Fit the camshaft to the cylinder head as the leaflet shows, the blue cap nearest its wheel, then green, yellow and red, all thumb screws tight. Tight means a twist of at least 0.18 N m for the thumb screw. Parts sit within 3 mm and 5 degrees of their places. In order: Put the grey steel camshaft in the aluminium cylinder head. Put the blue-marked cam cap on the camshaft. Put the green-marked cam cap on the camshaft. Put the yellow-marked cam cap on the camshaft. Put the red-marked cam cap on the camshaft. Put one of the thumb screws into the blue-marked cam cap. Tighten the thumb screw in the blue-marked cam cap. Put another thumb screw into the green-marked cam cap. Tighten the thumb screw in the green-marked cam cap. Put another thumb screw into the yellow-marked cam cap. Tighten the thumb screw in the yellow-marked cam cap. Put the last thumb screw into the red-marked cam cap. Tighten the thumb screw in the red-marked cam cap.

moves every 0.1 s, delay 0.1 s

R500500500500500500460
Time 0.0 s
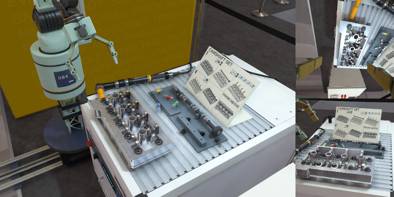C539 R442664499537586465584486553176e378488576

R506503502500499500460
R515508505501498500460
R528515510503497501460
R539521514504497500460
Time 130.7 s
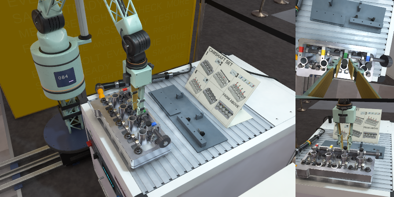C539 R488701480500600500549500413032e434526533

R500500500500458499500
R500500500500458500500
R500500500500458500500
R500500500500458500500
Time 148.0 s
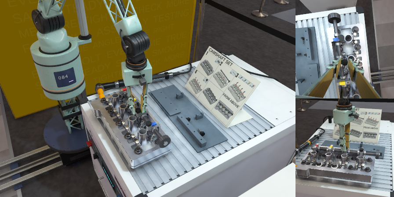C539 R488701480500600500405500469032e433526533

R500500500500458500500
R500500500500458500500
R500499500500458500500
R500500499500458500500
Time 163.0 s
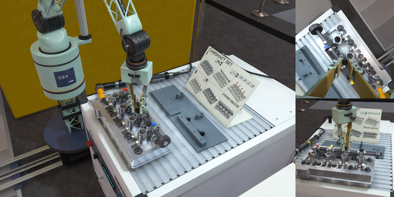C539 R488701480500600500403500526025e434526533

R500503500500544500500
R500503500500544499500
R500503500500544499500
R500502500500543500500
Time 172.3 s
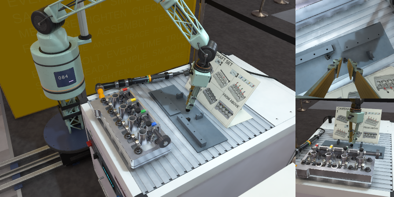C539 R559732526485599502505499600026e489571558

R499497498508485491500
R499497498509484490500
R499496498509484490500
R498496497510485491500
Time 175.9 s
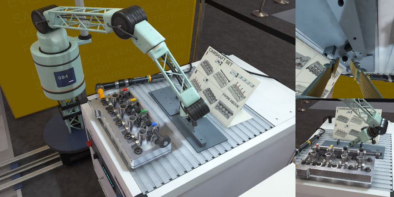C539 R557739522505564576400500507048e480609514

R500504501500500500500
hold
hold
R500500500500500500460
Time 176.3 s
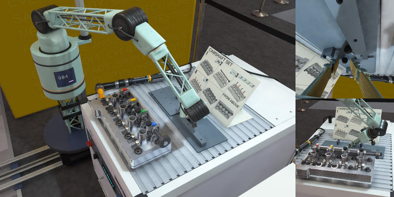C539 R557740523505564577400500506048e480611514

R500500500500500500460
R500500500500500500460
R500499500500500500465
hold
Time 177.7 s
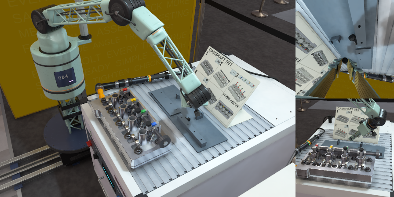C539 R556724522505569572401511496024e477593518

R495469500493486488500
R494469499492487488500
R492469498492487489500
R490469498492487488500
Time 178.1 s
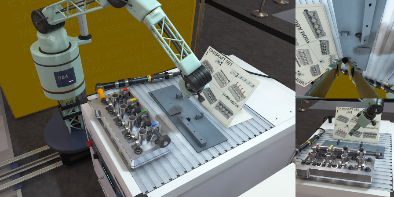C539 R554711522505576565407527476024e473577524

R488471497492486488500
R485473497492486489500
R483474495492487489500
R480477494492487489500
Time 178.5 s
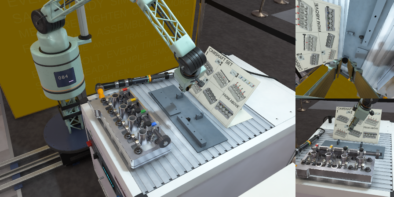C539 R549699521508582557419539455024e466560529

R477479493492486488500
R475484493492486489500
R473488493492487489500
R471493492492487489500
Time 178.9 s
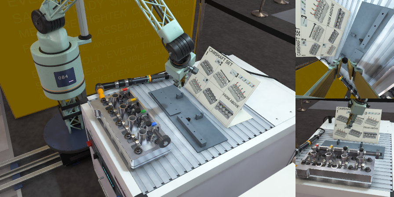C539 R540691519513586550437546437024e456545533

R470496491492487488500
R469498492492487489500
R469499492492487489500
R470499491492487489500
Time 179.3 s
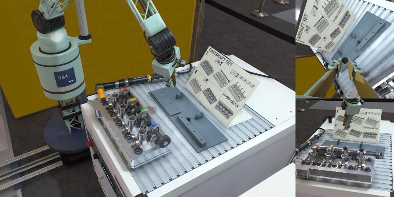C539 R528689516520588543458547422024e445533535

R470500491492487489500
R470500491492487489500
R469500492492487489500
R469499492492487489500
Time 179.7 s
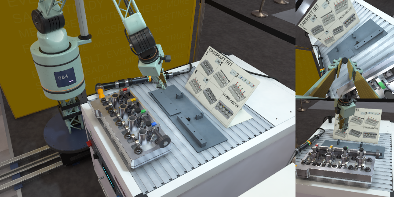C539 R516689512529588537482543412024e435526535

R470500492492487489500
R470500491492486489500
R469500491492486488500
R469500491492487488500
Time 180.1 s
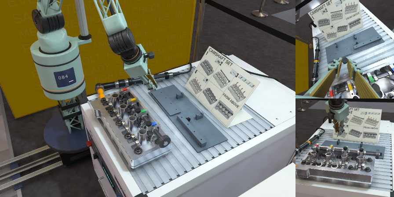C539 R503689509538587533506533406024e424520533

R469500491493487489500
R470501491493487489500
R470502491493486489500
R469501491493487488500
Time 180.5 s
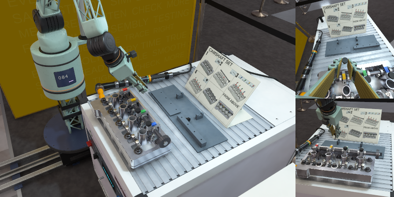C539 R490689505547583531528519406024e415518529

R468502491493487489500
R465503490494489491500
R466505490496491493500
R475509493498495496500
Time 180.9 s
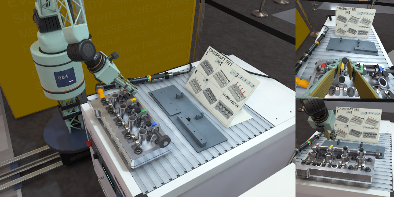C539 R479689502554578531544505410024e405518522

R489512496
R498510499
R500504500
hold
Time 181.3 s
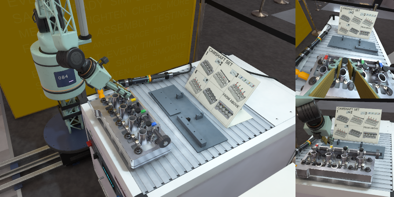C539 R471693499556576533550500413024e401522516

hold
R500501500500500498500
R499503500501500496500
R499504500502500495500
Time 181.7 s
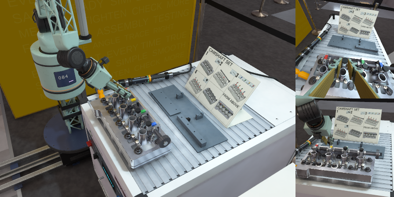C539 R471694499556576532550500413024e401521516

R499504500
R500503500
R500503500
hold
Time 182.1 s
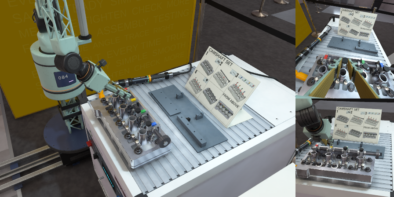C539 R470695499560573534550499413024e401524512

hold
hold
hold
R500501500
R500502500
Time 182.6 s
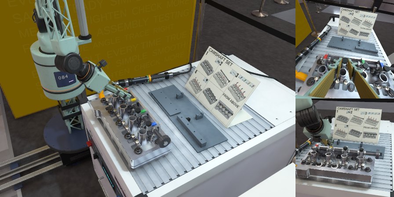C539 R470696499559573533550499413024e401524512

hold
hold
hold
R500505500
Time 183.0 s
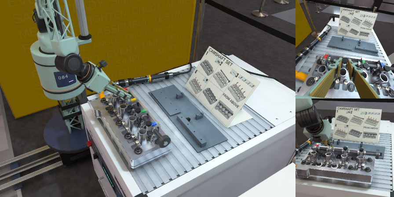C539 R470696499559573533550499413024e401525512

R500511500
R500512500
R500509500
R500506500
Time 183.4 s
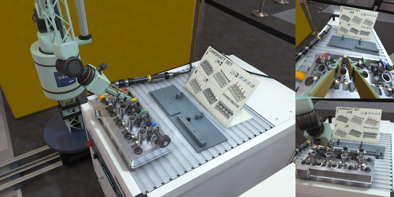C539 R470700499559573534550499413024e402527509

R500506500
hold
hold
R500504500499500501500
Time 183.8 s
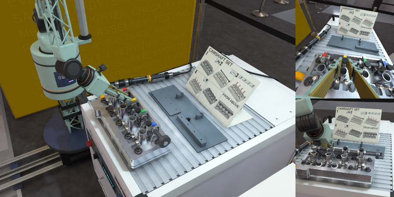C539 R470701499561572533549499413024e402529508

hold
hold
R501501500
R501499500
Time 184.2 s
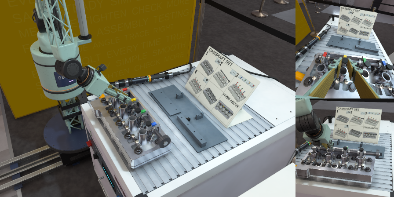C539 R470701499561572533549498413024e402529508

R501499500
R501499500
R501501499
hold
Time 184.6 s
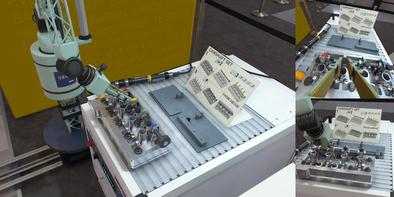C539 R470701499560573533549498413024e402528509

R500502499
R500502500
hold
hold
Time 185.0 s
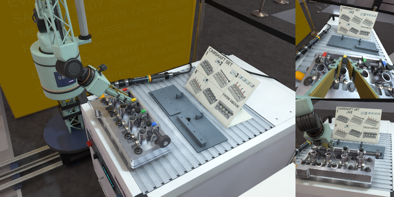C539 R470701499560573533550498413024e402528508

R500501500
R500499500
R500499501
R501500502
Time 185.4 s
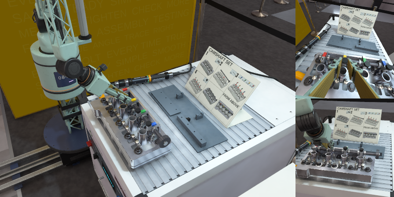C539 R470701499560573533550498413024e402528509

hold
R501501501
R500502500
hold
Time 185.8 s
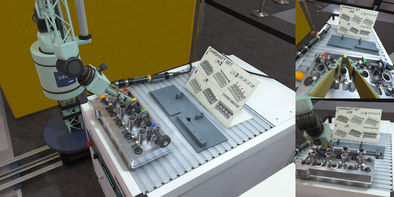C539 R470701500560573533550498413024e403528509

hold
R501501500
R501499500
R500499499
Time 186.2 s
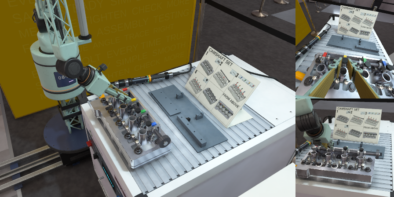C539 R470701499560573533550499413024e402528509

R498500499
hold
R499501499
R500502499
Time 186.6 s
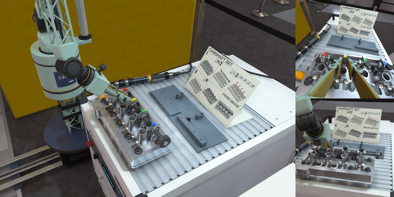C539 R470701499560573533550498413024e402528509

hold
hold
hold
hold
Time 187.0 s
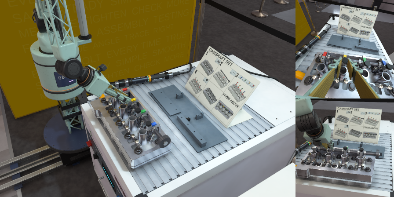C539 R470701499560573533550499413024e402528508

R500500500
R500499500
R500498501
R500499502
R500500502
R500501501
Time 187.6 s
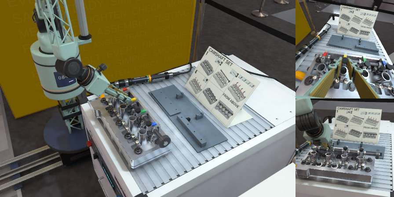C539 R470701499560573533550498413024e402528509

R500502500
hold
hold
R500500500
